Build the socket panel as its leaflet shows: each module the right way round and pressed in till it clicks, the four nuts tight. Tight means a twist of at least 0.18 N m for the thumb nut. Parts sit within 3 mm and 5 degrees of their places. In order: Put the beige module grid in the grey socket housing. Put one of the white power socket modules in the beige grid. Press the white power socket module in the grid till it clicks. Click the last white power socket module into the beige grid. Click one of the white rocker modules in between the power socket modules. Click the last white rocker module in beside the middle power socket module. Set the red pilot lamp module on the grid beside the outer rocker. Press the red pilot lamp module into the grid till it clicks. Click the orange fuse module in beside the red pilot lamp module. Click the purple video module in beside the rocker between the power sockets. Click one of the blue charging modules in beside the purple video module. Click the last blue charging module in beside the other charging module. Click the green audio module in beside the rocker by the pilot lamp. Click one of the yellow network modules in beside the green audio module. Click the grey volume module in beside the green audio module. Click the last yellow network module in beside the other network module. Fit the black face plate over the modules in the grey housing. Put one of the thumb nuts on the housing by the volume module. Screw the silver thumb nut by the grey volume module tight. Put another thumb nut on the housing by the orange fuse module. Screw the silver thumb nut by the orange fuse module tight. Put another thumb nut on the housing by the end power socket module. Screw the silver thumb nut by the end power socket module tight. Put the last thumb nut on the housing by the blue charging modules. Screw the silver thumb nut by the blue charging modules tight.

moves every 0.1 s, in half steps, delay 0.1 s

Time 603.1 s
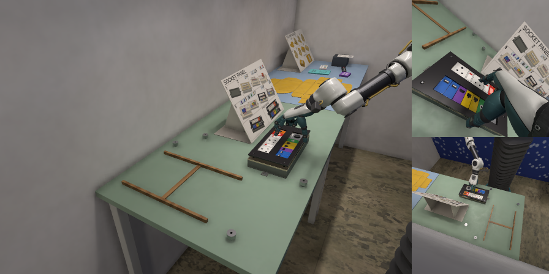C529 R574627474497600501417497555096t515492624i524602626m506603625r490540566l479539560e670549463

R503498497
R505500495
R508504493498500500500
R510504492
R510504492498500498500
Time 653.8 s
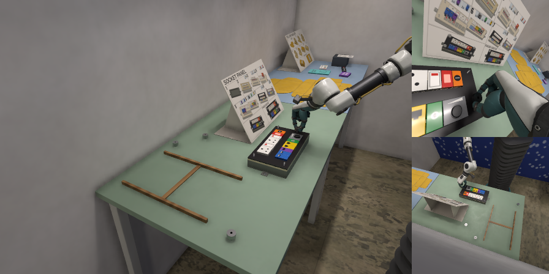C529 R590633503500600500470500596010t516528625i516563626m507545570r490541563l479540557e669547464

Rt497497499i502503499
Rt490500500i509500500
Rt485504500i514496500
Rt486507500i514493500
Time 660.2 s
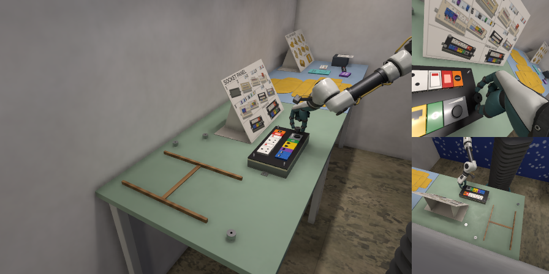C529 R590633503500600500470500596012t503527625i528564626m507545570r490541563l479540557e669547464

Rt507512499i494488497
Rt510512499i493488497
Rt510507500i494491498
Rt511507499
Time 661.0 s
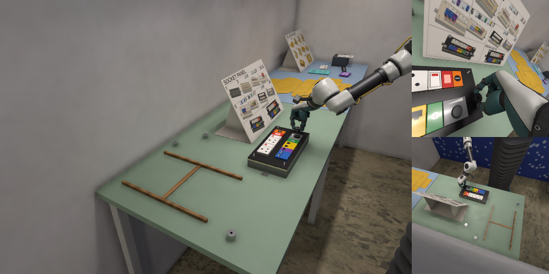C529 R590633503499600500470500596005t505532624i525560626m507545570r490541563l479540557e669547464

Rt512511496i494489495
Rt511513496i496488496
Rt509514496
Rt504499500i499501500
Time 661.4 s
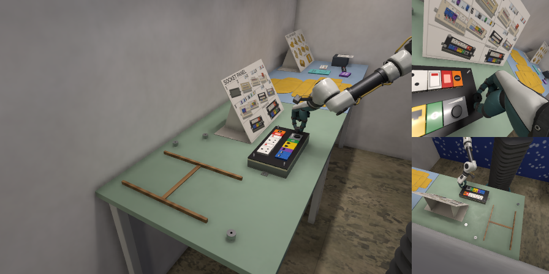C529 R590633504500600500470500596010t513529624i517563625m507545570r490541563l479540557e669547464

Rt502496500i499504500
Rt500496500
Rt495498500i505502500
Rt488502500i511499500
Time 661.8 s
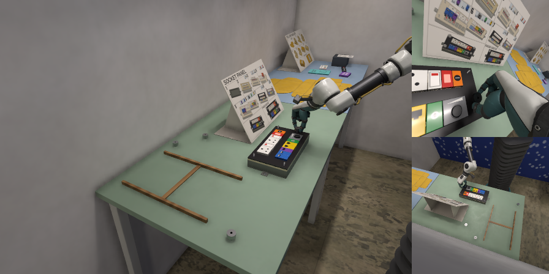C529 R590633503499600500470500596015t516525625i515566626m507545570r490541563l479540557e669547464

Rt485506500i515495500
Rt488508500i511492500
Rt496509499i504491499
Rt505511499i496489498
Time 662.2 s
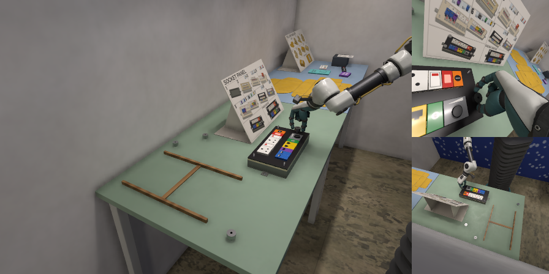C529 R590633503499600500470500596009t501529625i530562626m507545570r490541563l479540557e669547464

Rt510512498i493487496
Rt511507500i493490497
hold
Rt511507499i494491496
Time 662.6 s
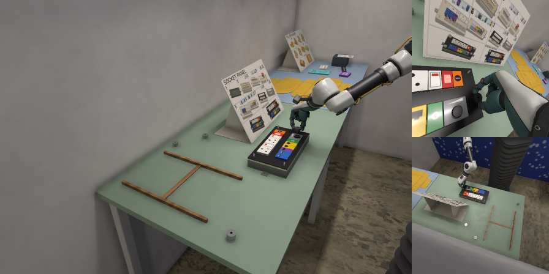C529 R590633503499600500470500596001t502535624i529558626m507545570r490541563l479540557e669547464

Rt511508498i494490496
Rt511509497i493490495
Rt511509496i493489495
Rt511511496i494489495
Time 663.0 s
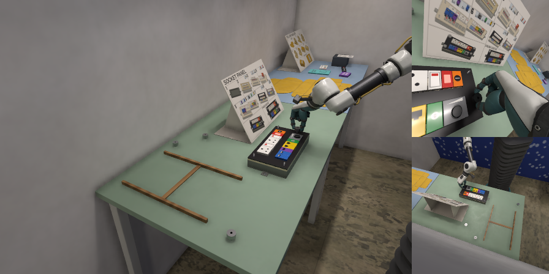C529 R590633503499600500470500596006t507532625i524561626m507545570r490541563l479540557e669547464

Rt510512496i496488496
Rt508513496
R498496498t503499500i499501500
Rt501496500i499503500
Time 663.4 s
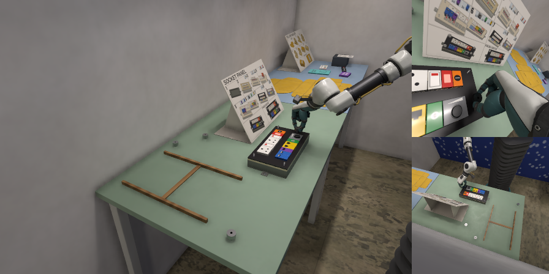C529 R590634503500600500470500596009t516529625i516563626m507545570r490541563l479540557e669547464

Rt500495500i499504500
Rt497497500i502503500
Rt490500500i509500500
Rt485504500i514496500
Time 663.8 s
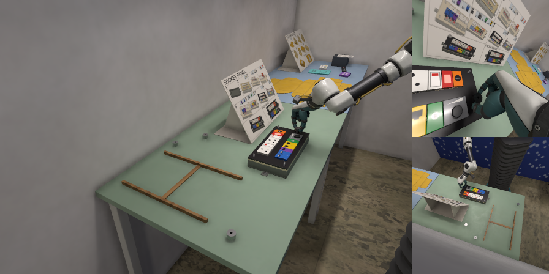C529 R590633503499600500470500596016t516525625i515566626m507545570r490541563l479540557e669548464

Rt486508500i514493500
Rt493509499i507492499
Rt502511499i499490498
Rt508512499i493488497
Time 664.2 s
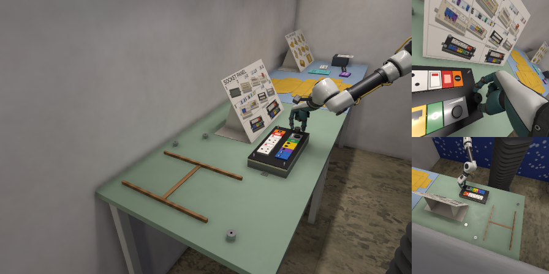C529 R590633503499600500470500596007t500531625i531560626m507545570r490541563l479540557e669548464

Rt510511499i493488497
Rt510507499i494491497
Rt511506499i495492497
Rt512506498i494492496
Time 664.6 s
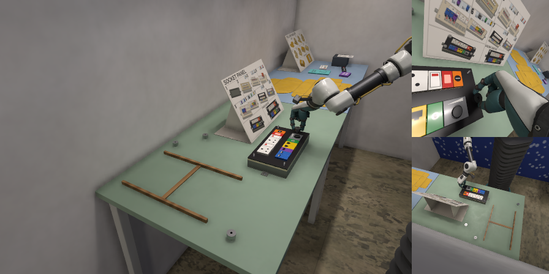C529 R590633503499600500470500596001t502535624i528557626m507545570r490541563l479540557e669548464

Rt512508498i494492496
Rt512509497i493491495
Rt512510497i494490496
Rt512512496i495489496
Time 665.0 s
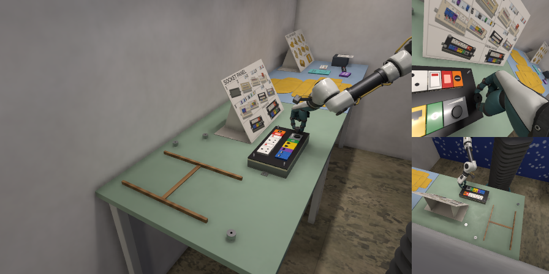C529 R590633504499600500470500596007t507531625i523560626m507545570r490541563l479540557e669548464

Ri497488496
Rt509514496
Rt503498500i498503500
Rt502496500i499505500
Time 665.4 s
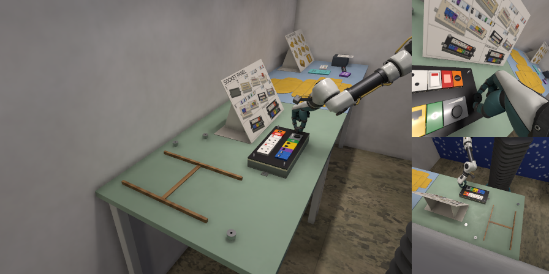C529 R590634503500600500470500596011t515528625i516562625m507545570r490541563l479540557e669548464

Rt500496500i501505500
Rt493499500i506502500
Rt487503500i512498500
Rt484507500i514493500
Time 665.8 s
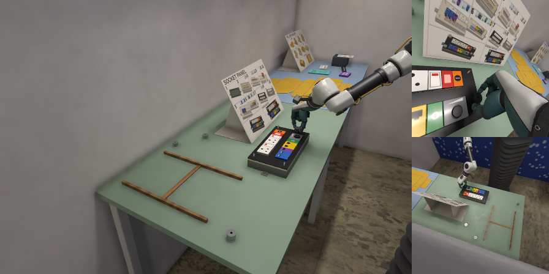C529 R590633503499600500470500596017t514524625i517567626m507545570r490541563l479540557e669548464

Rt490508499i510492499
Rt498510499i502491499
Rt507512499i496489498
Rt510512499i493488497
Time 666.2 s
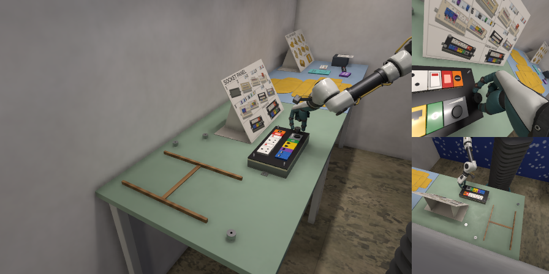C529 R590633503499600500470500596004t500532624i531559625m507545570r490541563l479540557e669548464

Rt511507500i494490497
Rt511507499
Ri494491496
Rt511508498
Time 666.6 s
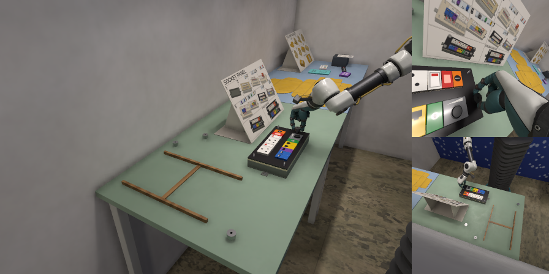C529 R590633503499600500470500596003t503533625i528558626m507545570r490541563l479540557e669547464

Ri494491496
Rt511509498i494490496
Rt512510497
Ri496489496
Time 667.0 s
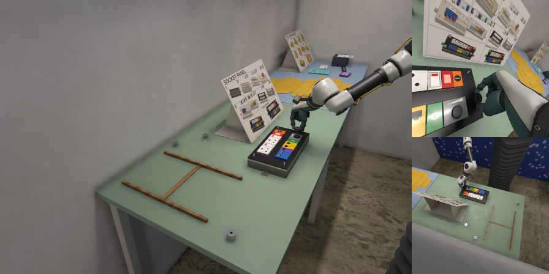C529 R590633504499600500470500596007t506531625i523561626m507545570r490541563l479540557e669548464

Rt510512497i497489496
Rt502499500i498501500
Rt500496500i500504500
Ri501504499
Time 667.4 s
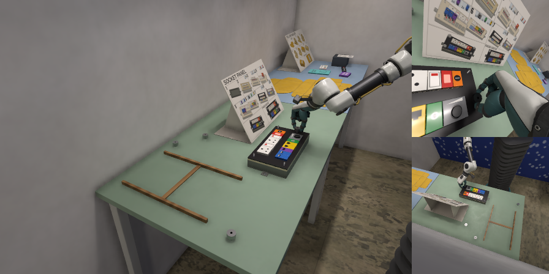C529 R590633504499600500470500596011t510528625i519564626m507545570r490541563l479540557e669547464

Rt497498500i504502499
Rt493502500i507498500
Rt490505500i509495500
Rt491506500i508494500
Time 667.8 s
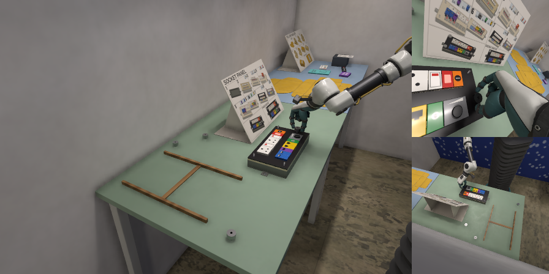C529 R590633503499600500470500596013t505527625i525565626m507545570r490541563l479540557e669548464

Rt498507499i503493499
Rt505510499i497490498
Rt510512499i493488497
Rt511507500
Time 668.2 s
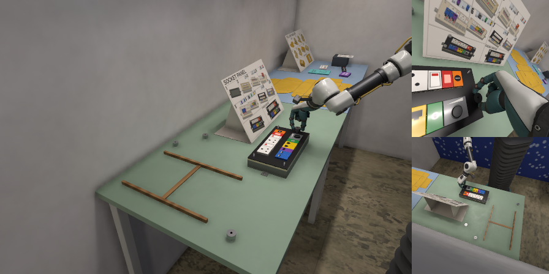C529 R590634503500600500470500596001t501535624i530557625m507545570r490541563l479540557e669548464

hold
Rt510507499
hold
Ri495491497
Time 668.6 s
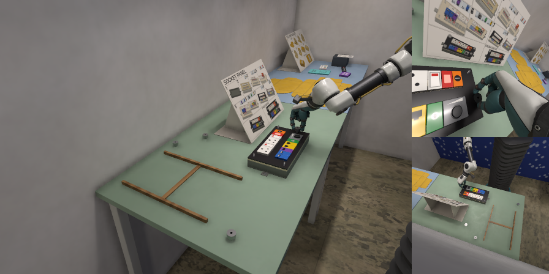C529 R590633503499600500470500596002t503534624i528558626m507545570r490541563l479540557e669547464

Rt510508499
Ri495491496
Ri496491496
hold
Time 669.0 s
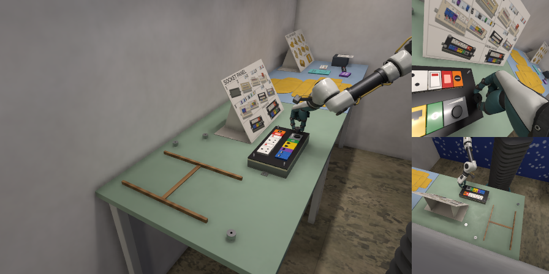C529 R590633503499600500470500596004t504533625i526559626m507545570r490541563l479540557e669547464

Rt507511498i496489496
Rt504507499i499493498
Rt499500499i502500499
Rt497497500i503503500
Rt500495500i500505500
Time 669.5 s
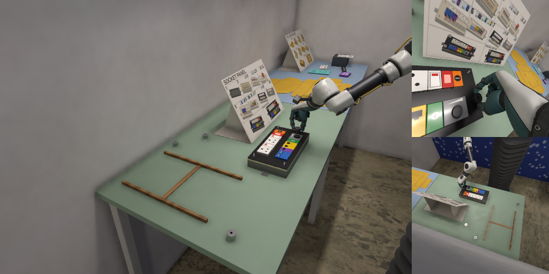C529 R590634503499600500470500596005t502532624i528560625m507545570r490541563l479540557e669548464

Rt505494500i495506500
Rt510494500i490505500
Rt511495500i489504500
Rt499501500i501500500
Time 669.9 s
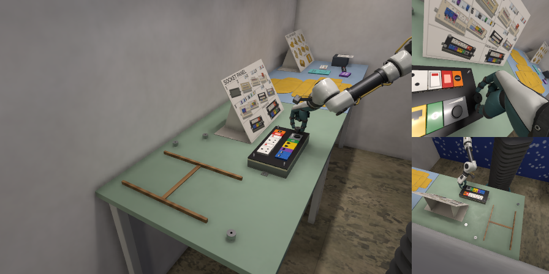C529 R590634503500600500470500596015t509526624i521566626m507545570r490541563l479540557e669548464

Rt502500500i497501500m500499503r500500502l500500501
Rt504500500i497501500m499499504l500499503
Rt506505500i494501500r500499503
Rt503506500i497496500
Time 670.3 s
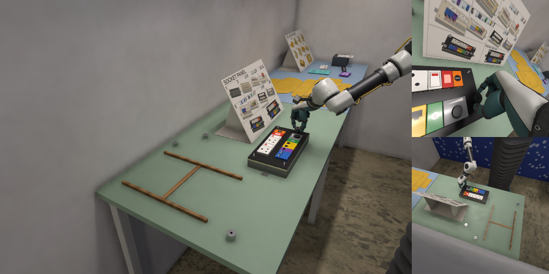C529 R590634503500600500470500596015t513525624i517568626m506544573r490541564l478539559e669548464

Rt501501500i499495500m500500501
Ri500494500
hold
Rt501508499i501495499l501500499
Rt501513497i501492497m500500497r500500497l501500497
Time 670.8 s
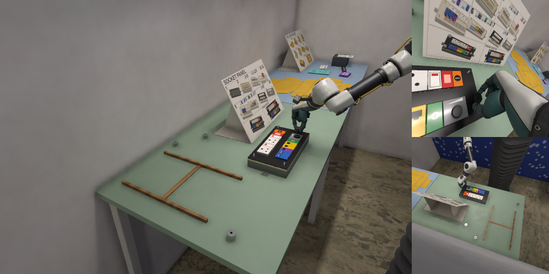C529 R590633504500600500470500596013t514526625i515564626m506544574r490540566l478539560e669548464

hold
Rt501512497i501491497m500500497r500500497l501500497
Rm500500497r500500497l501500497
Rm500500497r500500497
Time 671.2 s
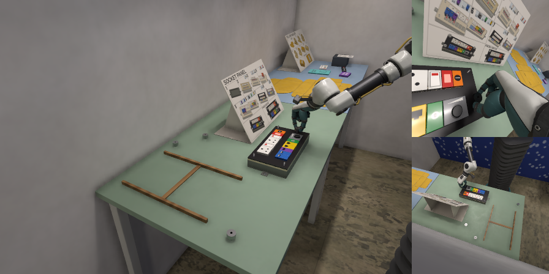C529 R590634503500600500471500596010t514528624i515563625m506544571r490540563l479539557e669548464

Rt502512497i502490497m500500497r500500497l500500498
Rt502513497i502489497m500500497r500500497l500500498
Rt502514497i502488497m500500497l500500498
Rm500500497r500501498l500501498
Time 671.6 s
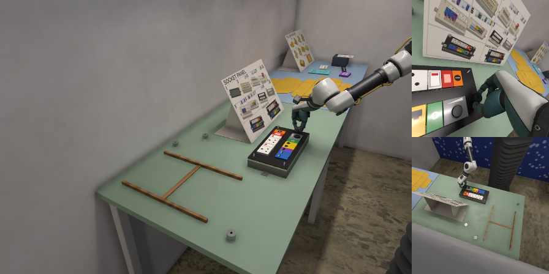C529 R590634503500600500471500596011t515528625i516563625m506544567r491540559l479539554e669548464

Rm500500497
Rm500500497r499501499
hold
Rm500501499r499501499l500501499
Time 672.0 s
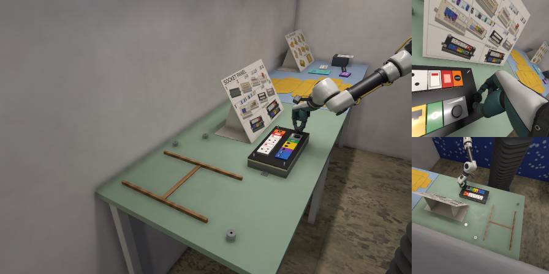C529 R590633503500600500471500596010t514528625i515563626m506544563r490541557l479540552e669548464

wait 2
Rt501509498i501491498m500500501r500500501l500500501
Rt500498500i500502500m500499502r500499502l500499502
Rt499495500i501505500m500499503r500499503
Rt495497500i505504500r500499503l501499502
Rt489501500i511500500m500500502l501500502
Rt486506500i514494500m500500502r500500502
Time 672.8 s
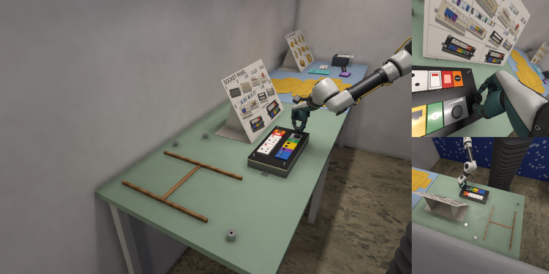C529 R590633503499600500470500596016t513524625i517567626m506544566r490540560l478540554e669548464

Rt488508500i512492500m500500502
Rt496509500i504491499m500500502r500500501l500500501
Rt505511500i496489498r500500501
Rt510513499i492487496r500500501
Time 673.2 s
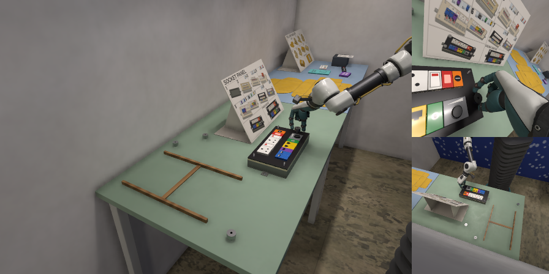C529 R590633503499600500470500596006t498531625i532560626m506544568r490540561l479540555e669548464

Rt511508500i493490497m500500501r500500501l501500501
Rt511507500i494491497
Rt512507499i494491496r500500501
Rt512507498i494491496
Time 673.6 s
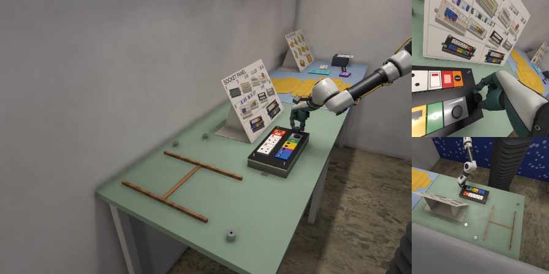C529 R590633503499600500470500596002t502534625i528558626m506544569r490540563l479540556e669548464

Rt512508497i493491495
Rt512509497i493490496
Rt512510497i494489496
Ri496488496
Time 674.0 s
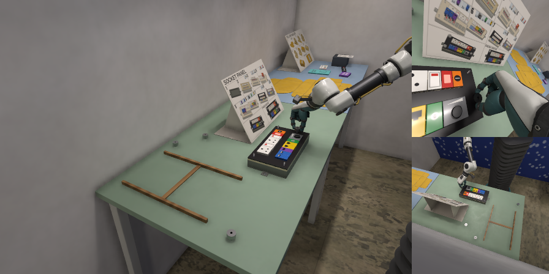C529 R590634504499600500470500596008t508530625i521562626m506544569r490540563l479540556e669548464

Rt508513496
Rt503499500i498501500
Rt502496499i499504500
Rt501495500i499505500l500500501
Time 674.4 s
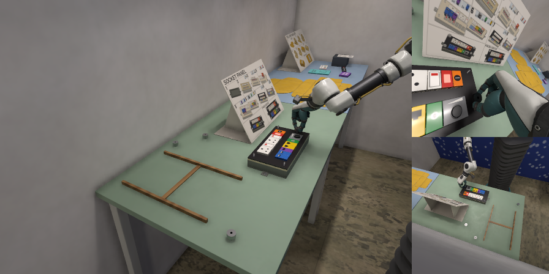C529 R590634504500600500470500596010t515528625i516563626m507544569r490540563l479540556e669548464

Rt498496500i502503500
Rt491499500i508501500
R500498498t485504500i513496500m500500501
Rt485508500i514493500
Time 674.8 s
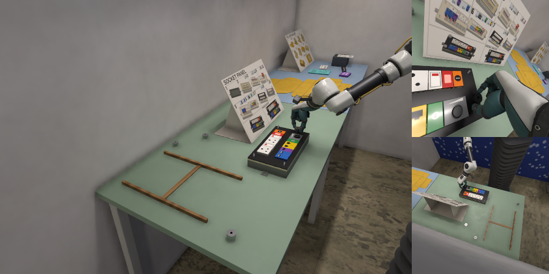C529 R590633503499600500470500596017t513524625i518567626m507544569r490540563l479540557e669548464

Rt491509500i508492500
Rt501511499i500490498
Rt509513499i494488497
Rt510512499i492488496
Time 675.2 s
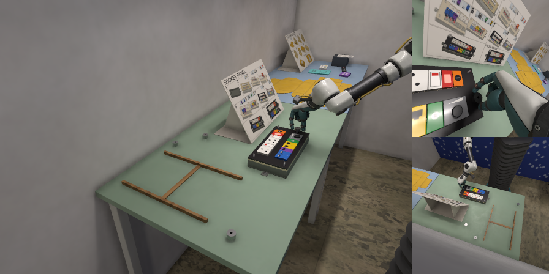C529 R590634503499600500470500596003t499533625i531558626m507544570r490540563l479540557e669548464

Rt510506500i494491497
Rt510505500
Rt511506499i494491497
Rt512507498i494492496
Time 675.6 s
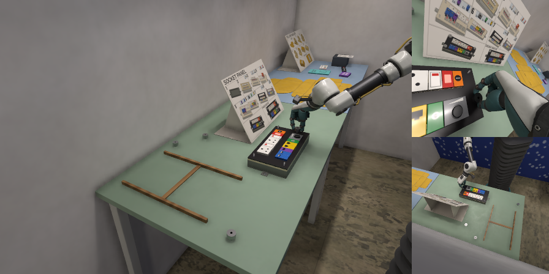C529 R590634503499600500470500596001t503534625i527558626m507544570r490540563l479540557e669548464

Rt512508497i493491496
Rt512510497i494490496
Rt511511497i494489496
Rt510512496
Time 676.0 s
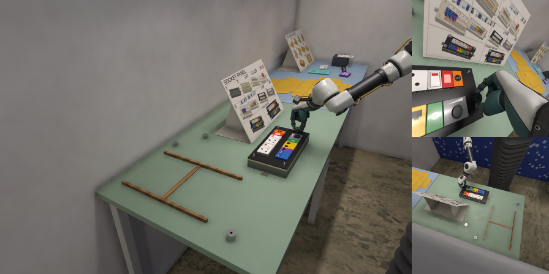C529 R590634503499600500470500596008t509530625i521561626m507544570r490540563l479540557e669548464

hold
Rt503498499i499502500
Rt501495500i499505500
Rt500496500i500505500
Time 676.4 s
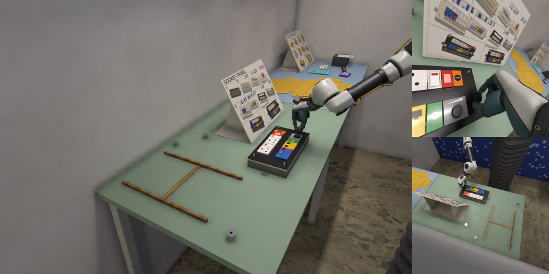C529 R590634503500600500470500596011t515528625i515563626m507544570r490540563l479540557e669548464

Rt493498500i505503500
Rt487502500i512498500
Rt484506500i515494500
Rt489508500i511492500
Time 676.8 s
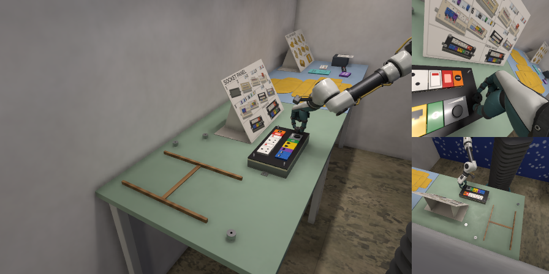C529 R590634503499600500470500596016t509524625i521567626m507544570r490540563l479540557e669548464

Rt498510500i503491499
Rt506512499i495489497
Rt510513499i492487496
Rt511507500i494490497
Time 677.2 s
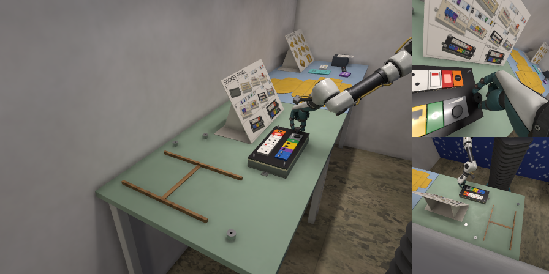C529 R590634503499600500470500596001t501535625i530558626m507544570r490540563l479540557e669548464

Rt510506499i495491497
Rt511507499i495491497
Rt511507498i493491496
Rt512508498
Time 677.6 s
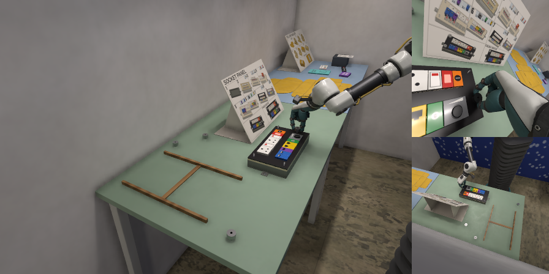C529 R590634503499600500470500596003t503533625i527558626m507544570r490540563l479540557e669548464

Rt512509497i493490495
Rt512511497i494489496
Rt511512496
Rt509513496
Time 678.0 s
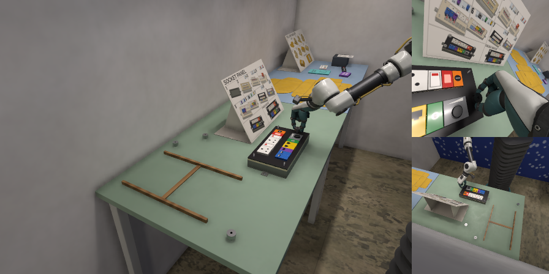C529 R590634503499600500470500596009t510529625i519562626m507544570r490540563l479540557e669548464

Rt504499500i499501500
Rt502496500i499504500
Rt501495500i499505500
Rt497497500i502503500
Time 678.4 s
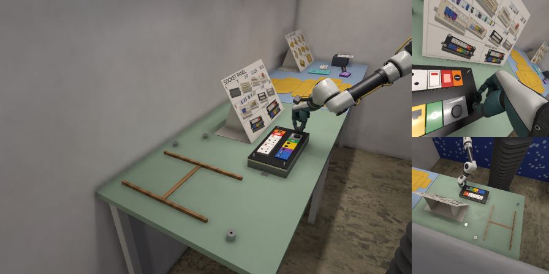C529 R590634503499600500470500596013t515527625i515565626m507544570r490540563l479540557e669548464

Rt490500500i509499500
Rt485505500i514495500
Rt486508499i514492499
Rt493509500i506492499
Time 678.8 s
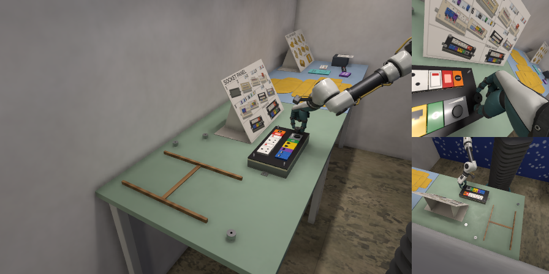C529 R590634503499600500470500596015t506525625i524566626m507544570r490540563l479540557e669548464

Rt502511500i498490498
Rt509513499i493488497
Rt512508500
hold
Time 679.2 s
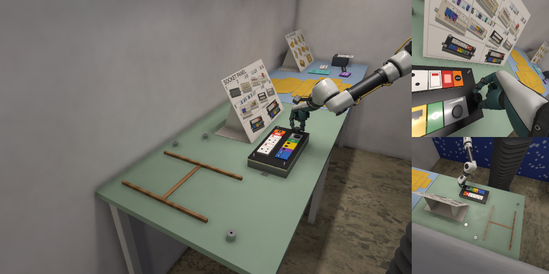C529 R590634503499600500470500596001t500535625i529558626m507544570r490540563l479540557e669548464

Rt511506499i494491496
Rt511507498
Rt511508498i493490496
Rt511509497i493490496
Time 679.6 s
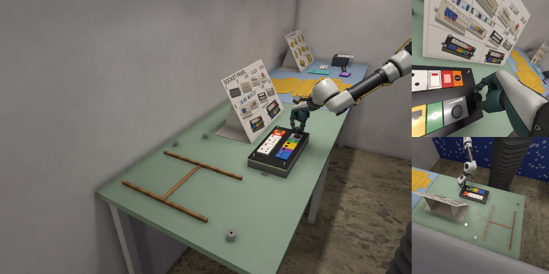C529 R590634503499600500470500596004t505533625i526560626m507544570r490540563l479540557e669548464

Rt511510497i493490496
Rt510511496
Rt508512496i497488496
Rt503499500i497501500
